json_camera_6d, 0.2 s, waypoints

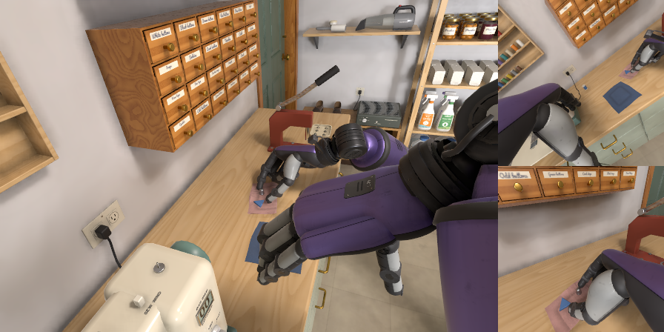R 61 86 998, -55 81 22, -39 -48 78, 31, tips 26 41 218, 26 120 220, 11 76 129, -17 70 115, -37 68 104. L 146 179 492, 8 83 56, 93 14 -35, 168, tips 26 19 216, 37 -182 218, 7 -183 219, -22 -184 213, -49 -181 180. Camera 1538, -8 -83 -56
{"right": {"position": [0.061, 0.086, 0.998], "rotation": [-0.736, -0.346, -0.582, -0.395, -0.479, 0.784], "gripper": 0.031, "thumb": [0.026, 0.041, 0.218], "index": [0.026, 0.120, 0.220], "middle": [0.011, 0.076, 0.129], "ring": [-0.017, 0.070, 0.115], "little": [-0.037, 0.068, 0.104]}, "left": {"position": [0.146, 0.179, 0.492], "rotation": [0.364, -0.544, 0.755, 0.928, 0.141, -0.346], "gripper": 0.168, "thumb": [0.026, 0.019, 0.216], "index": [0.037, -0.182, 0.218], "middle": [0.007, -0.183, 0.219], "ring": [-0.022, -0.184, 0.213], "little": [-0.049, -0.181, 0.180]}}

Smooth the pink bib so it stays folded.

{"right": {"position": [0.061, 0.087, 0.999], "rotation": [-0.737, -0.345, -0.581, -0.395, -0.478, 0.785], "gripper": 0.028, "thumb": [0.026, 0.045, 0.218], "index": [0.025, 0.119, 0.220], "middle": [0.011, 0.077, 0.130], "ring": [-0.017, 0.070, 0.116], "little": [-0.037, 0.068, 0.104]}, "left": {"position": [0.146, 0.179, 0.492], "rotation": [0.364, -0.545, 0.755, 0.928, 0.142, -0.346], "gripper": 0.168, "thumb": [0.026, 0.019, 0.216], "index": [0.037, -0.182, 0.218], "middle": [0.007, -0.183, 0.219], "ring": [-0.022, -0.184, 0.213], "little": [-0.049, -0.181, 0.180]}}
